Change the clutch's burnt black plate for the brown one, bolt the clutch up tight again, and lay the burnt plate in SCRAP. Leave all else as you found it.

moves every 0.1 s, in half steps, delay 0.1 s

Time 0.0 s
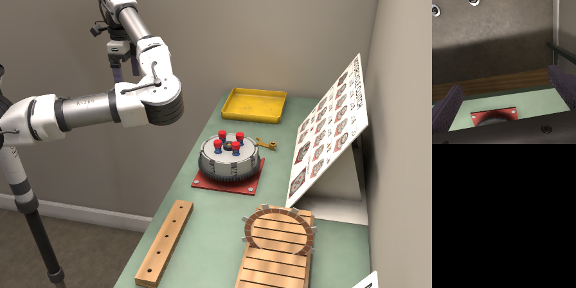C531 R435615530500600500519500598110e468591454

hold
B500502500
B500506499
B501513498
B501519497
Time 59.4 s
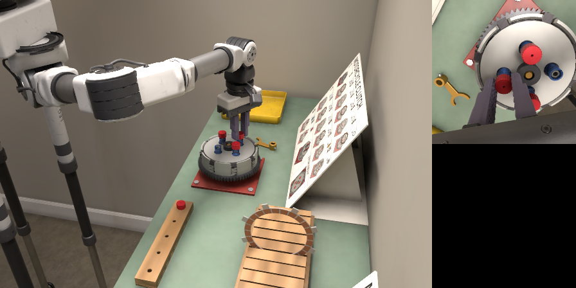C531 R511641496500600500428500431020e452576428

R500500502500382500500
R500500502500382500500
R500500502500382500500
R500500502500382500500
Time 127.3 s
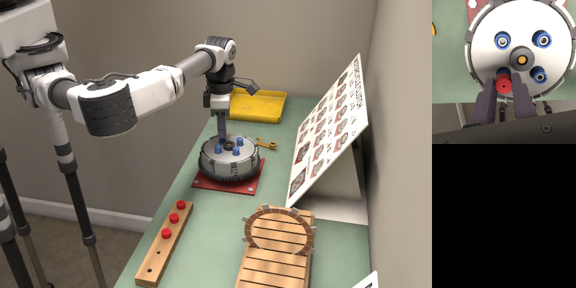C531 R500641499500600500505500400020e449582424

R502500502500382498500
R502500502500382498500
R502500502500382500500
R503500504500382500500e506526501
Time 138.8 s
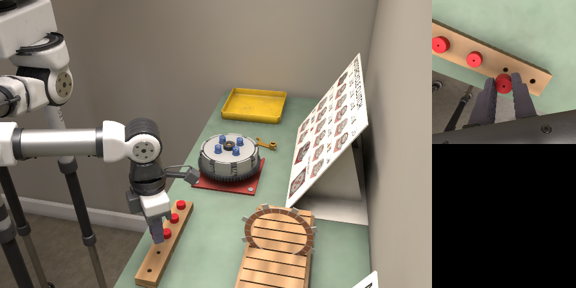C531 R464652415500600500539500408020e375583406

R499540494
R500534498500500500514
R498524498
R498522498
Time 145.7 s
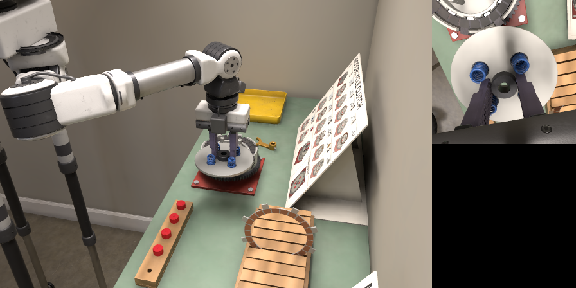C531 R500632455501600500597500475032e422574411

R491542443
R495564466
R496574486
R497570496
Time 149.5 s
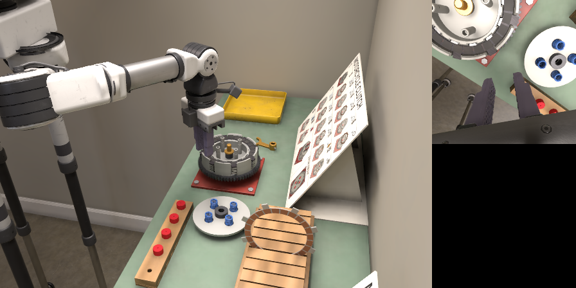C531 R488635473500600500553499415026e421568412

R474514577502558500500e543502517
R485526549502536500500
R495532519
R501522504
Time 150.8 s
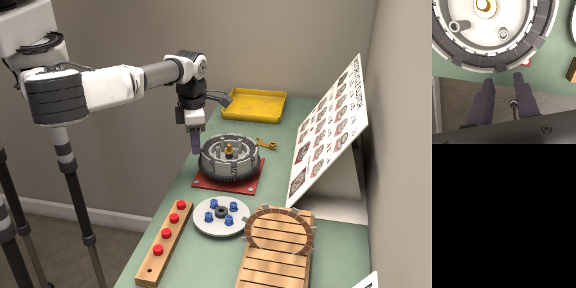C531 R482646488500600500514500401026e431571415

R504510501
R504506501
hold
hold
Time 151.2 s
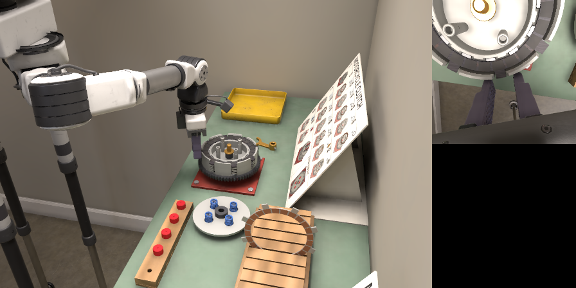C531 R483649488500600500514500401026e432573416

hold
R500500500500502500474
hold
hold
hold
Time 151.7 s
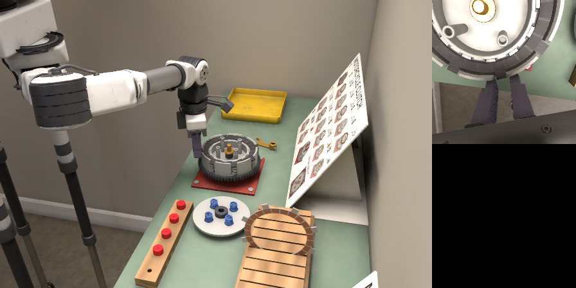C531 R483649488500600500513500401017e432573416

hold
hold
R500496498
R500492498
R498488498
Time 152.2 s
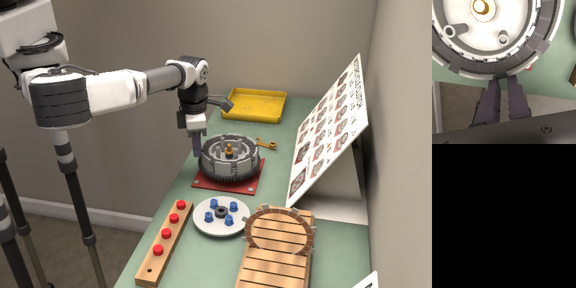C531 R483649488500600500513500401011e432573416

R498488498
R498486498
R498482498
R498476498
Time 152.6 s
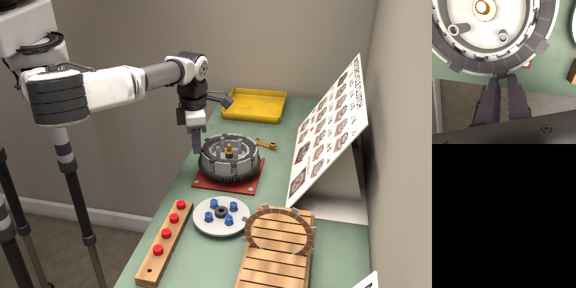C531 R483646488501600500513500401011e431571416

R498466498
R498462498
R496464499
R494474499
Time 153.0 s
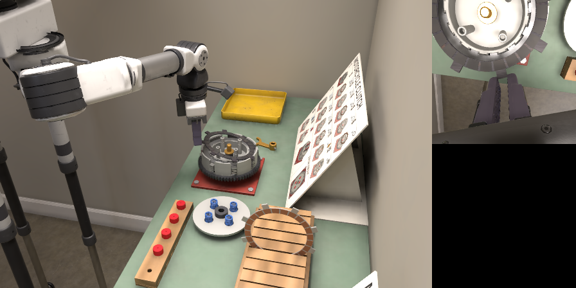C531 R483639488501600500513500401011e430568416

hold
R502498500
hold
hold
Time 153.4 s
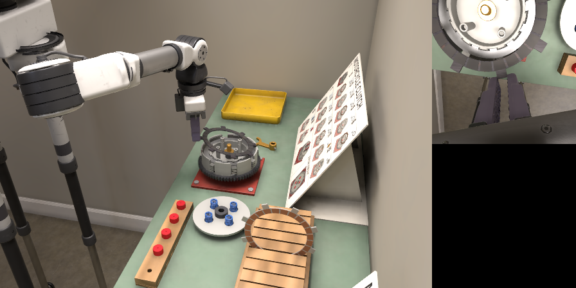C531 R483637488500600500513500401011e429567416

R506500523500496500500
R512502551500492500500
R522502575500490500500
R530498590500488500500
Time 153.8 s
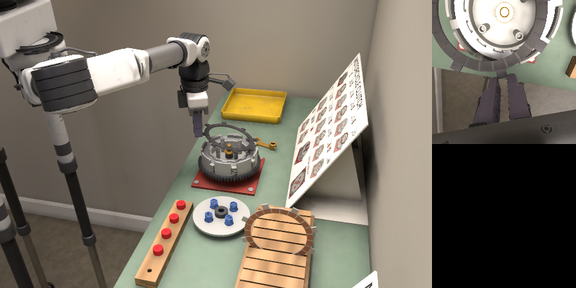C531 R485637495500600500517500401011e434567419

R534496598500488500500
R532496600502488498500
R530496601502486498500
R528498601500486500500
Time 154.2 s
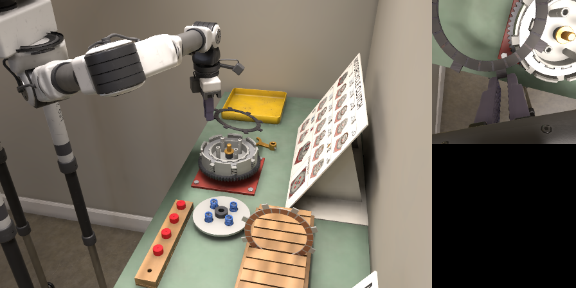C531 R492636517500600500526500403011e453566433

R531500605500488500500
R533500606502488498500
R533500604502486498500
R533500604502486500500
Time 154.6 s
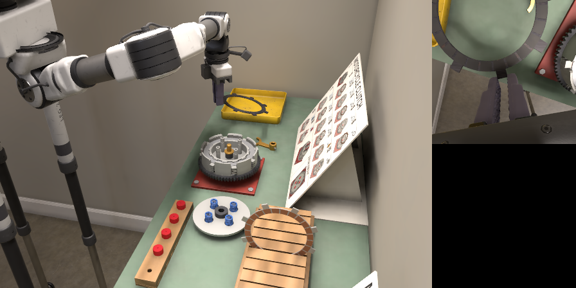C531 R498636537500600499534499406011e468567453

R532498602502488500500
R531498596500488498500
R531502596500486498500
R531512592502488498500
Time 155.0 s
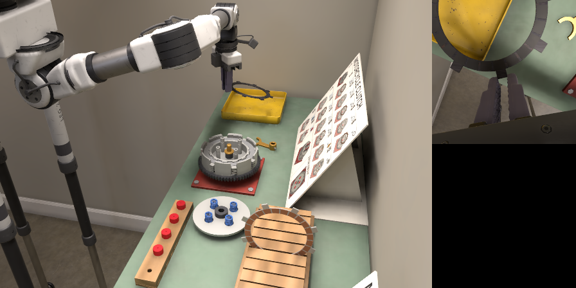C531 R505636562500600499545499410011e477569474

R523536571502490498500
R515556546
R510554523502496500500
R505542507
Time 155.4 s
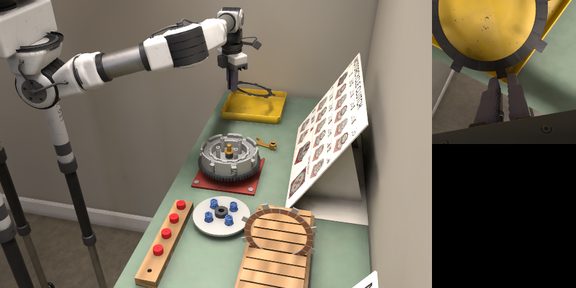C531 R510645576500600500550500413011e480576490

R502522500
hold
hold
R508520501
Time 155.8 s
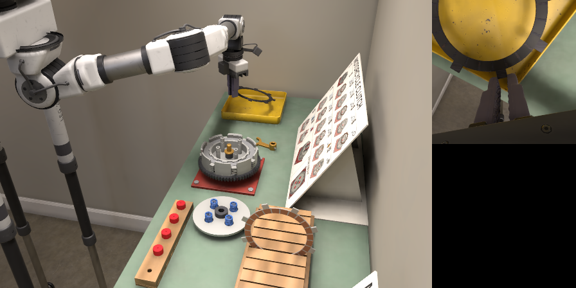C531 R510649576500600500551500414011e481579491

R513540504
R511550504
R505552503
R502548500
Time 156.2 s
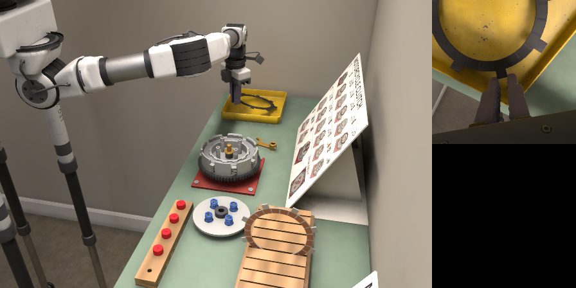C531 R512657577500600500551500414011e482583492

R500540498
R500530498
R500520498498500500515
R500510500498500500511
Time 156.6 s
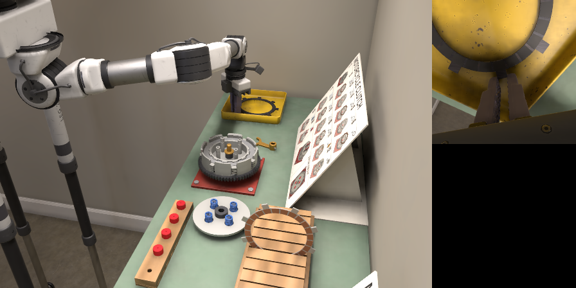C531 R512665576500600500551500414011e482587493

R500504500
hold
hold
hold
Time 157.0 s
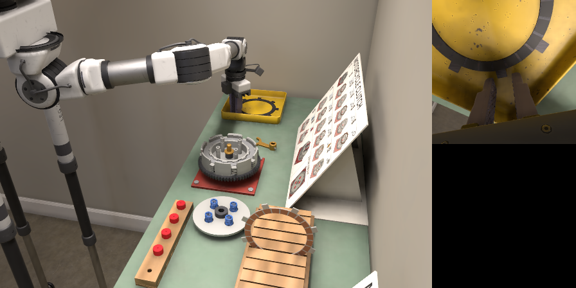C531 R512666576500600500551499414022e483588494

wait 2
R498476500
R498448498
R498426498
R500416500
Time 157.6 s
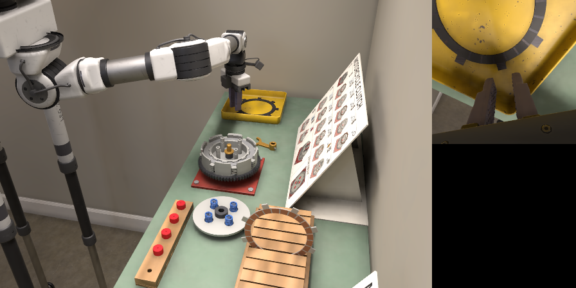C531 R512659576500600500551500414022e482585493

R500412500500502500500
R501414494500504500500
R496426472502510500500
R492440449506516497516e488470435
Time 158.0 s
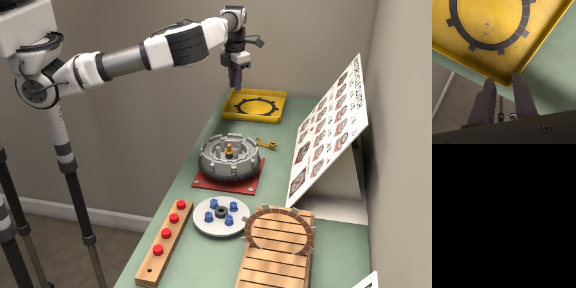C531 R512642576501600500550499413022e480576491

R488464421508524497500
R482484400510532496500
R481496390510536496500
R482500387512538496500
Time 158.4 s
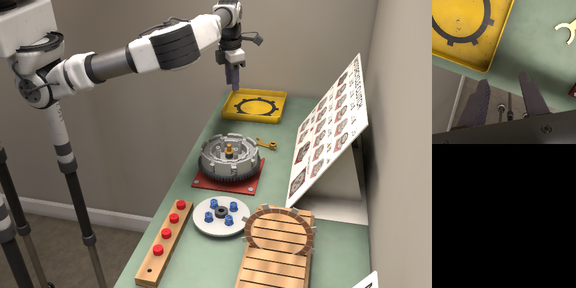C531 R509633560504600505533503406038e476570472

R482502387512538498500
R480500386512538498500
R479500380512538498500
R480502376512536500500
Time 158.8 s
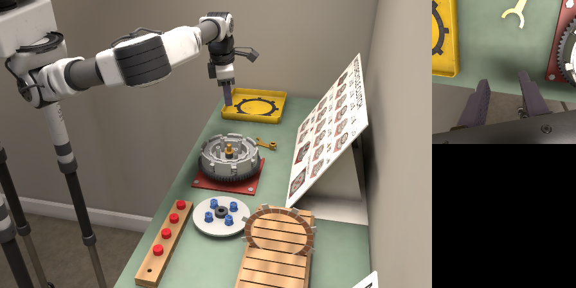C531 R504633531510599513502513401038e463567445

R479504378514536502500
R476504384514538502500
R480502384514538502500
R483500379514536502500e385530427
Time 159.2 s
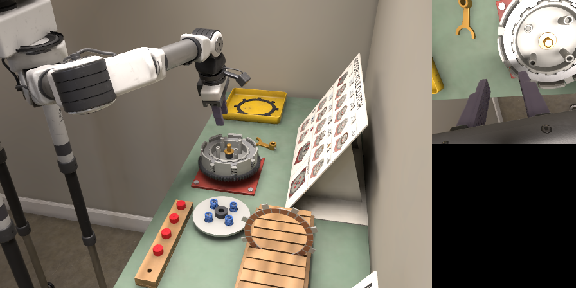C531 R499634505515597520474524406038e441569422

R483500379514536502500
R481500381517536503500
R482496383517536503500
R481492379517536505500
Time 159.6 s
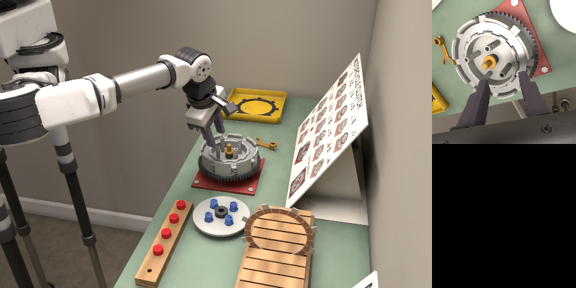C531 R496633479520594528449534421038e415575408

R479492380517534505500
R479494382517534505500
R482496383517534507500
R483498381519534507500
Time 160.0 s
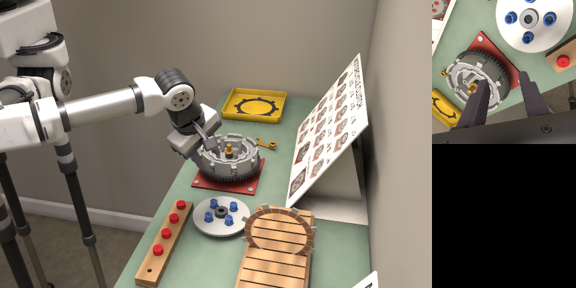C531 R491632452525591534429541442038e393581404

R483500379519534507500
R481502379520534509500e458530501
R481502381522534509500
R488506386524534508500
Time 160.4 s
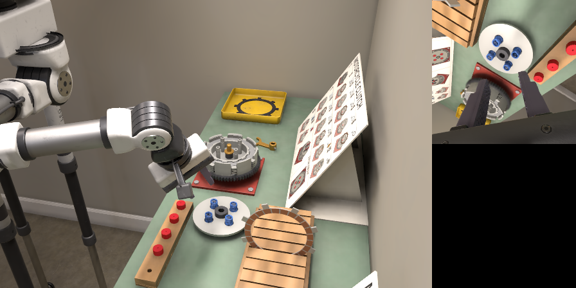C531 R487631426529586541415543469038e381588404

R509522401528536508500
R534538422532536507500
R551544453531528505500
R560542482527520502500
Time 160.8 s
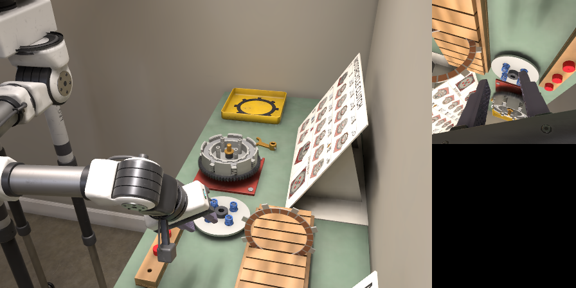C531 R491637406537578551409541502038e382595403

R561540499522516501500
R555536503520514499500
R545530503516510499500
R533524503512508500500
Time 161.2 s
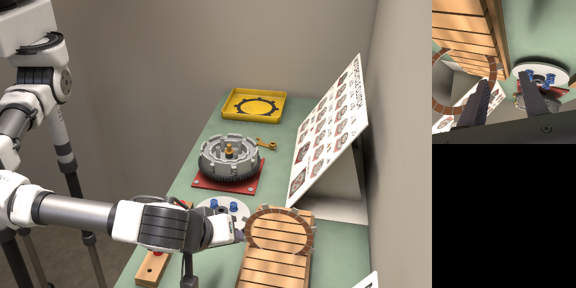C531 R503645406543568560410539520038e393604403

R518514501
R506504501502502500500
hold
hold
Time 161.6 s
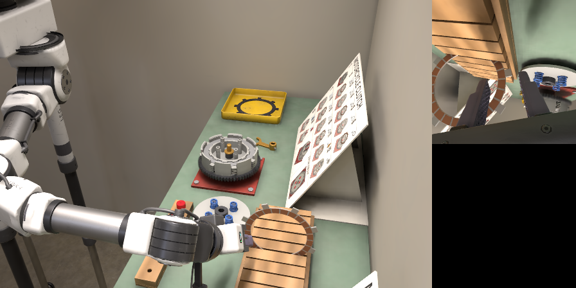C531 R506648406544565561411538524038e397607403

R510512513
R518524525
R521528529500500498500
R516524524
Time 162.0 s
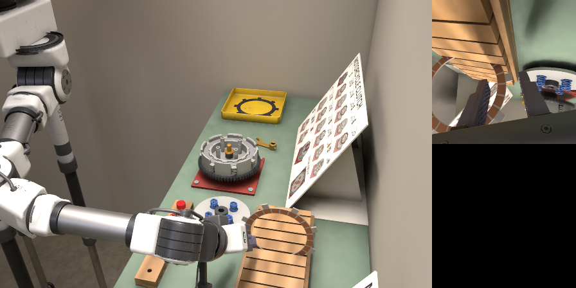C531 R509651409544565561411538524038e398609404

R511518517
R508512511
R505506505
hold
